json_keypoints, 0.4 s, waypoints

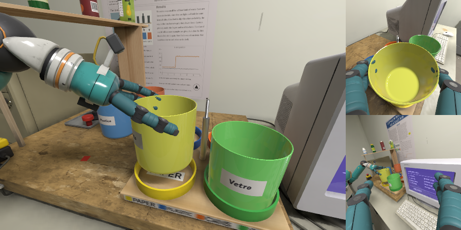R 346 -343 304, 54 84 -7, 83 -55 -13, 126, tips 0 -75 146, 12 74 147, -12 74 147. L 412 206 172, 62 -61 -50, -70 -71 0, 119, tips 0 70 146, 12 -67 146, -12 -66 147. Base. Head 30 23. Camera 188 46 282, 80 46 -39, 50 -86 0
{"right": {"points": [280.5, -443.5, 312.4, 285.3, -303.1, 313.6, 406.0, -383.1, 293.9], "thumb": [0.0, -74.9, 145.6], "index": [11.5, 73.6, 146.7], "middle": [-11.5, 73.6, 146.7]}, "left": {"points": [338.3, 278.3, 232.0, 363.8, 156.0, 171.9, 460.9, 255.3, 171.6], "thumb": [0.0, 69.5, 145.5], "index": [11.5, -67.1, 146.2], "middle": [-11.5, -65.8, 146.7]}, "base": [0.0, 0.0, 0.000], "head": [0.527, 0.401]}

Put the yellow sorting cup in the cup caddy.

{"right": {"points": [280.8, -443.3, 312.5, 285.6, -302.9, 313.6, 406.2, -383.0, 293.9]}, "left": {"points": [335.8, 277.5, 224.2, 364.9, 159.9, 164.2, 453.0, 248.1, 163.6], "thumb": [0.0, 52.8, 149.0], "index": [11.5, -51.3, 149.2], "middle": [-11.5, -50.1, 149.5]}, "base": [0.0, -0.1, 0.000], "head": [0.528, 0.400]}
